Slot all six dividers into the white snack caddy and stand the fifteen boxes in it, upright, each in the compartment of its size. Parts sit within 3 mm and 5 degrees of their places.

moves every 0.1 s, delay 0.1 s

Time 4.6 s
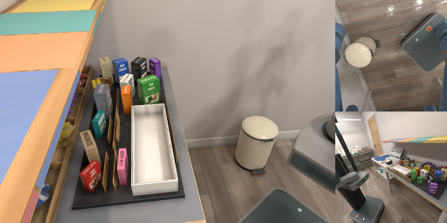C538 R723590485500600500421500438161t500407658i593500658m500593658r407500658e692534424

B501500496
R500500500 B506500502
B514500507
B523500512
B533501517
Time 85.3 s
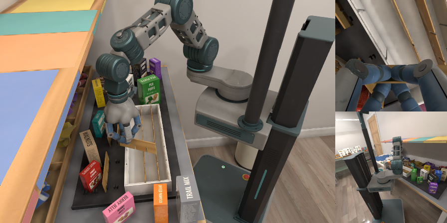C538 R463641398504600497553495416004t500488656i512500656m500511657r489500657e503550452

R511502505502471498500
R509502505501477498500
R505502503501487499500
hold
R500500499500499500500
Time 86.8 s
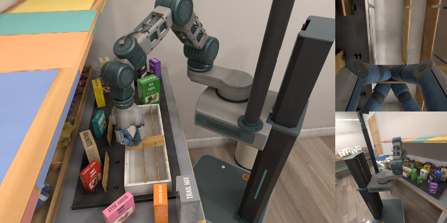C538 R467647400507600499579494439004t500488656i512500656m500511657r489500657e503551451

R498501500499500501500
R500501500499500502500
R502501500499500504500
R502502500500500505500
R502504500500500504500
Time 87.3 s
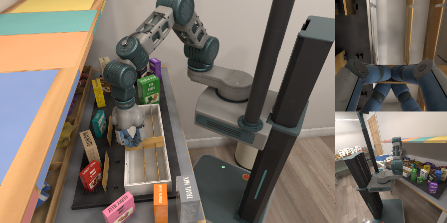C538 R467648399504600498579496439004t500488656i512500656m500511657r489500657e504551452

R502506500
R501506501500500501500
R501505501
hold
hold
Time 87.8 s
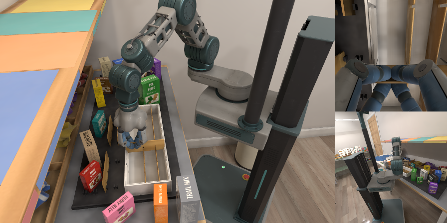C538 R468650400501600498579498439004t500488656i512500656m500511657r489500657e506551451

hold
R500506500
R500513500e498507498
R500518500e497511497
R500518500i482499489m500480487r518499489
R500516500
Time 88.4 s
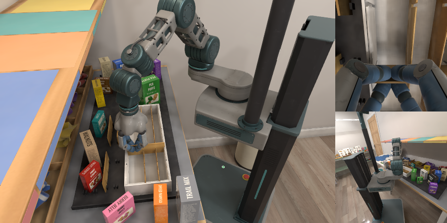C538 R468656400501600498579498439004t500488656i512500656m500511657r489500657e505554450

R500512500
R500506500i481499489r518499489
Ri481499489r518499489
R500501500i482499489r518499489
Ri482499489r518499489
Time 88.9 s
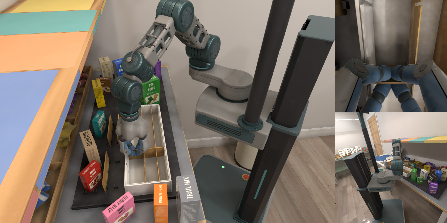C538 R468660399501600498579498439004t500488656i512500656m500511657r489500657e504555449

Ri482499489r518499489
Rt500505497i490499495m500490494r509499495
R500500500t500501500i500500501m500501500r500500501
R500499500t500498500i502500500m500502500r498500500
R500498500t500496500i504500500m500504500r496500500
R500494500t500492500i508500499m500508500r491500499
R500487500t500490501i509500500m500509500r490500500
R500483501t500493501r492500500
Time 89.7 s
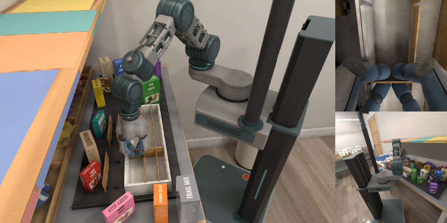C538 R468659399501600498579498439013t500484656i516500657m500516657r484500657e504555449

R500483501t500497501i503500501m500503501r497500501
R500488500m500501500
R500494500t500501500r501500500
hold
hold
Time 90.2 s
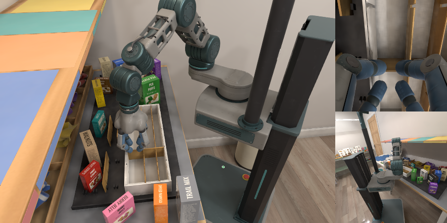C538 R468652400501600498579498439025t500478657i522500657m500522657r478500657e506552451

hold
R496496509501509500500t500501499i498500499m500498499r502500499
R490491519501518499500t500506497i491500496m500492496r509500496
R484490530501527499500t500501499i497500499m500498499r503500499
R480492535501532499500t500505498i491500496m500492496r509500496
R478496536501535499500t500508496i487500493m500487494r513500493
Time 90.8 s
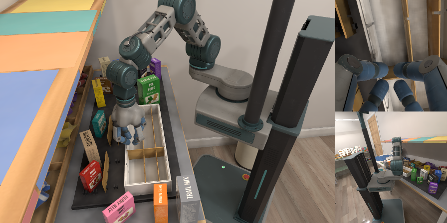C538 R464649407501600499563499423017t500482655i517500655m500518655r483500655e505550456

R478499536501536499500t500510495i484500491m500484492r516500491
R478501536501536499500i488500494m500488494r511500494
R478502535501536499500t500493504i507500504m500507504r493500504
R480503534502535499500t500498502i500500501m500499501r500500501
R481504534502535499500t500504499i492500496m500491496r508500496
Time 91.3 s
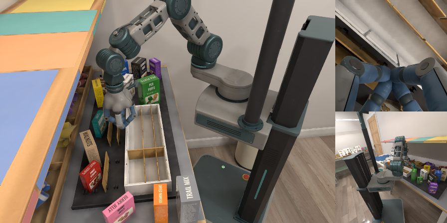C538 R452649427503600500497500400010t500485654i511500653m500513654r488500653e501550466

R484507533502535498500t500497501i503500502m500503502r496500502
R486509532502534497500t500501500i497500500m500497499r502500500
R490509527502529497500t500496502i505500503m500504502r495500503
R493507520502521497500t500502499i498500499m500496498r502500499e493508509
R497504511501511498500t500497502i508500503m500506503r493500503
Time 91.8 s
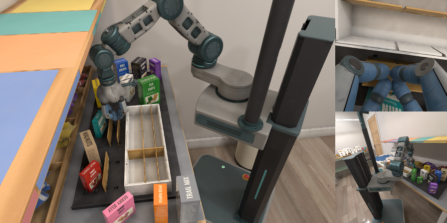C538 R445653443507600501443505418011t500484655i512500655m500514655r488500654e496553472

Rr494500503
hold
R500500499500500500500
R500500500
hold
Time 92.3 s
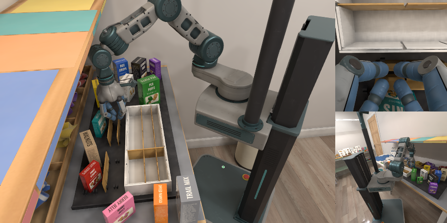C538 R444653444509600501438506422018t500482657i519500657m500519657r482500657e495554472

R501504500
R501511500
R501516500
R502516500
R502512500
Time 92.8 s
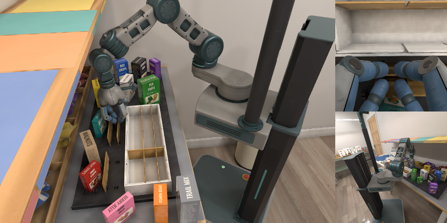C538 R445658444509600501438506422019t500482657i519500657m500519657r482500657e494555472

hold
hold
hold
R500500500t500504500i496500500m500495500r505500500
hold
Rt500504500i496500500m500495500r505500500
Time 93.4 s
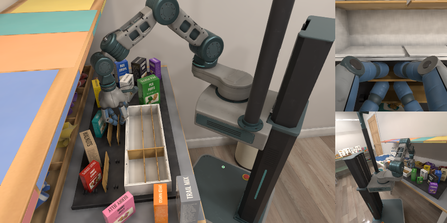C538 R445660445509600501438506422015t500483657i518500657m500517658r483500657e493556471

Rt500504500i495500500m500495500r505500500
Rt500500501m500495500r501500500
Ri499500500m500499500
Rt500505497i493500496m500492495r509500495
Rt500511494i485500491m500485490r517500490
Rt500514492i480500488m500479487r522500487
Rm500481488r520500488
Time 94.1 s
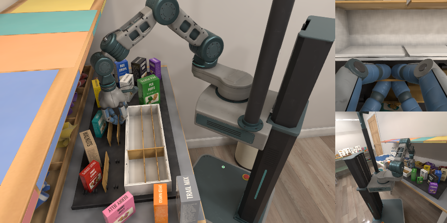C538 R445660444509600501438506422005t500487657i513500657m500512657r488500657e493556471

hold
Rr519500489
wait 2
R500494500
R500487500
R500481500
R500479500499498501500
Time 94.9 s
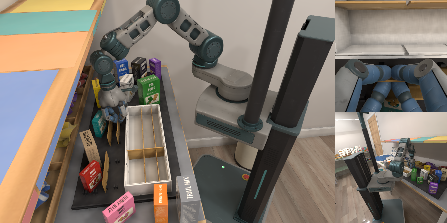C538 R445657444508600501438506422004t500488656i512500656m500511656r489500656e495554472

R502473499496491505500
R506469499493482507500
R510472499493475507500
R511480498496470505500
R513489497499467503500
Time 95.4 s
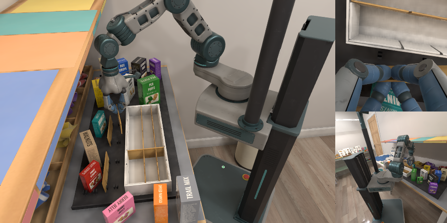C538 R447644444500600493462494408004t500488656i512500656m500511656r489500656e506546478

R514493497500465502500
R514496498501465501500
R514498499502466500500
R514499498502466499500
R514500498502466498500
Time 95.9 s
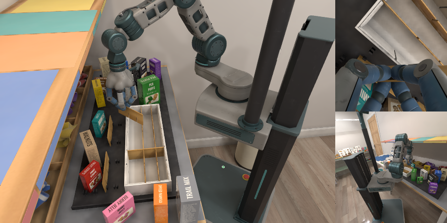C538 R455641443501600495523494403004t500488656i512500656m500511656r489500656e510544479

R514501498502466498500
R514502498502467498500
R512502499501470498500
R510502499501475498500
R506501499501485499500
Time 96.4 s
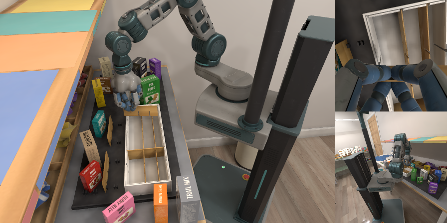C538 R461641442506600500572495431004t500488656i512500656m500511656r489500656e511544477

hold
R500500500500499500500
R500500501
hold
R500503500501500500500
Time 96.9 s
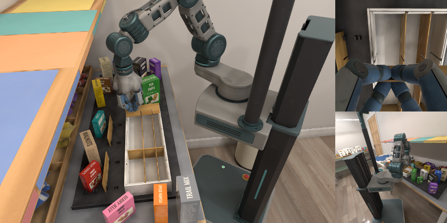C538 R462642442507600501579495438004t500488656i512500656m500511656r489500656e511544477

R500507499504500500500
R500510499505500500500
R501510499
R501507500
R500505500
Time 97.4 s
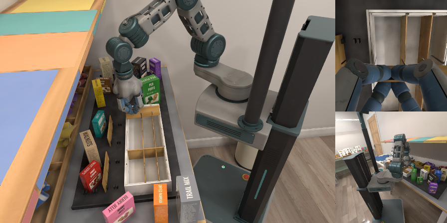C538 R463645442507600506579498438004t500488656i512500656m500511656r489500656e510545474

R499503500
R497502500i482499488m500482489r518499489
hold
R499501500500500502500
R501501500500500504500
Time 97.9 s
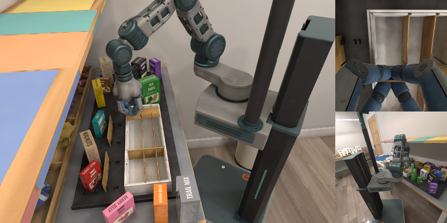C538 R462647442507600506579498438004t500488656i512500656m500511656r489500656e509545473

R502501501500500505500
R502503501499500504500
R502505500499500503500e505503503
R502506500
R501506500
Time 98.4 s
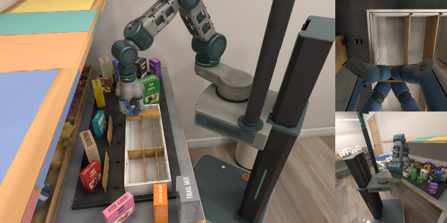C538 R463648442500600505579503438004t500488656i512500656m500511656r489500656e512545474

Ri482499489r518499489
R500502500
hold
hold
hold
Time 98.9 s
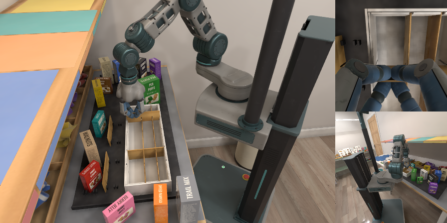C538 R463650442500600505579503438004t500488656i512500656m500511656r489500656e512546474

R501506500
R501512501499500501500
R500517500
R500518500
R500516500
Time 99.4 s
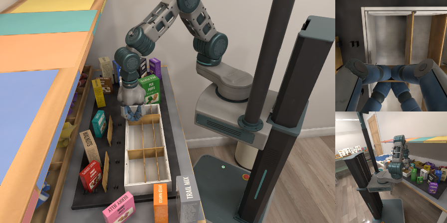C538 R463655442499600504579503438004t500488656i512500656m500511656r489500656e511547473

R500512500i482499490m499482490r518499489
Ri482499490m499482490r518499489
R500502500i482499489r518499489
Ri482499489m499482489r518499489
Ri482499489m499482489r518499489
Ri482499489m499482489r518499489
Rt500506497i491499495m500491495r510499495
R500500500t500500501i500500499m500500501r499500500
R500499500t500498500i502500500m500502500r498500500
R500498500t500496500i504500500m500504500r496500500
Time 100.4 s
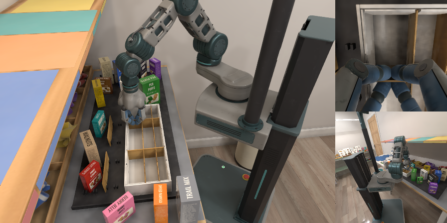C538 R463659442499600504579503438005t500488656i513500656m500512657r488500657e509549472

R500495500t500492499i507500500m500509499r492500499
R501489500t500491500i509500501m500510500r491500500
R501485500t500494501i506500501m500507501
R500485500t500498501m500503501r497500501
R500489499
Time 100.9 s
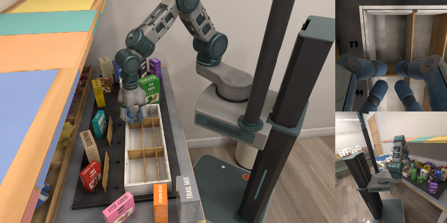C538 R463655442499600504579503438025t500478657i522500657m500522657r479500657e511547473

hold
R500499500
hold
hold
R491497499499502503500t500494500i506500500m500506500r494500500
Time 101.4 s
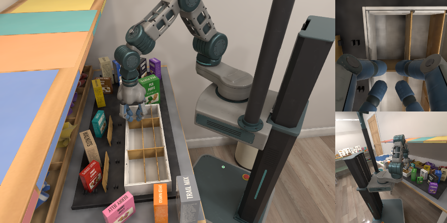C538 R463652442499600504579503438025t500478657i522500657m500522658r478500657e512546474

R480492499497504506500t500485500i515500500m500515500r485500500
R469488499496507509500
R461485498495508512500
R457485497494509513500
R455485497494509514500
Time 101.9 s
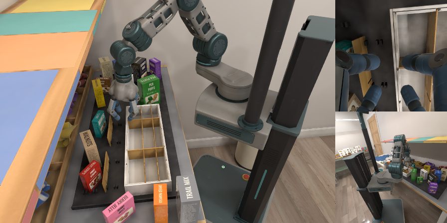C538 R449647440485599498571510430054t500464657i536500657m500536658r464500657e510546475

R457488498494509514500
R461491498494508513500
R469494498495506511500
R478496499497505508500
R489498499
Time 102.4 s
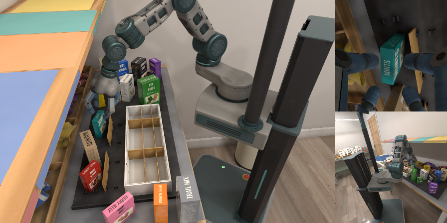C538 R430642439466594493559515421055t500463657i537500657m500537658r463500657e508547475

R496499500499501502500
hold
hold
hold
R500508500501500497500
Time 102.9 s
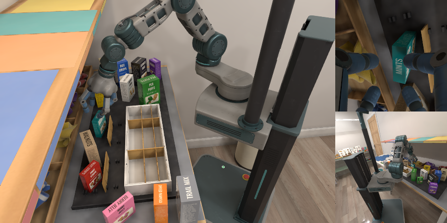C538 R427642439462592492556516419055t500463657i537500657m500537658r463500657e507548475

R500516500501499493500
R499520500501499489500
R499519500502500486500
R499516500502500487500
R499514499501500489500
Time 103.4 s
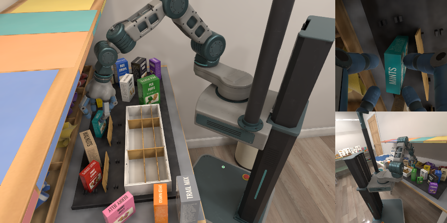C538 R427649439475597494558510419055t500463657i537500657m500537658r463500657e500552473

hold
R500502500500500498500
R500500501
hold
hold
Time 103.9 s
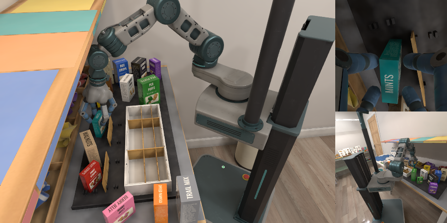C538 R427653439485599495559505420055t500463657i537500657m500537658r463500657e494555471

Rt500504500i495500500m500495500r505500500
hold
Rt500504500m500495500r505500500
Rt500504500i495500500m500495500r505500500
Rt500504500i496500500m500495500r505500500
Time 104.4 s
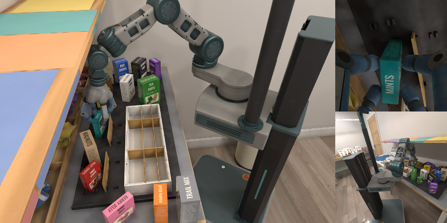C538 R427653439485599495559505420047t500467657i533500657m500533658r467500657e494555471

Rt500504500i496500500m500495500r505500500
Rt500504500i495500500m500495500r505500500
Rt500499500i499500500m500499500r501500500
Rt500505498i492500497m500491496r509500496
Rt500510496i484500493m500483492r517500492
Rt500514494i479500490m500478489r522500489
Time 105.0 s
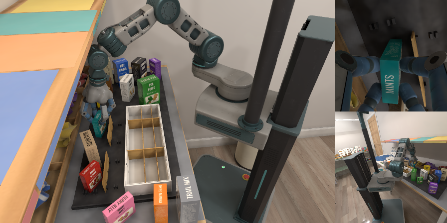C538 R427653439485599495559505420039t500471657i529500658m500529658r472500658e494555471

hold
Rr520500491
hold
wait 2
R501492502500502501500
R502485505499506503500e512493507
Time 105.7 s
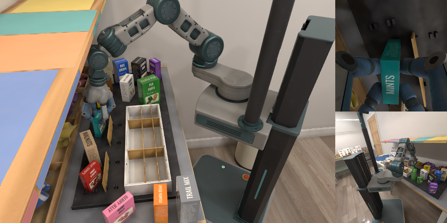C538 R427653439485599495559505419034t500474656i526500656m500527657r474500656e495555471

R504480517498514504500e517491514
R505481530498523503500
R507488542498530500500
R509496548498534497500
R510505550498536495500
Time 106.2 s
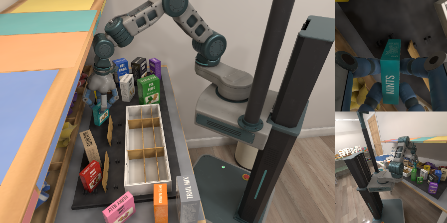C538 R429645451480598498532505405034t500474656i526500656m500527657r474500656e502550478

R510512546498534494500
R509516535499527495500
R508516523500520496500
R505513512500511498500
R502509504
